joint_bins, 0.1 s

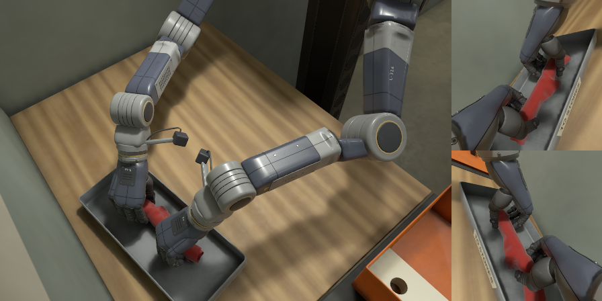R joints -5 60 -38 43 34 -58 -4, 676 31 845, 0 1 -100, 84 54 0, 21, tips 22 27 125, 21 68 127, 4 58 126, -12 52 122, -27 54 109. L joints 25 60 -59 54 56 -58 -13, 675 150 844, 0 0 -100, -86 51 0, 19, tips 24 -30 124, 21 -69 127, 4 -59 125, -12 -54 122, -28 -56 109. Torso joints 554. Base. Camera 792 438 1574, -40 -43 -81, -69 72 -5

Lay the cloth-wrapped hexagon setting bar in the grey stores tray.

129 126 128 130 127 128 129 14 128 128 128 128 128 128 128 128 128 128 128 128 128 128 128 130 126 127 131 127 128 129 10 128 129 128 128 128 128 128 128 128 128 128 128 128 128 128 128 128 128 128
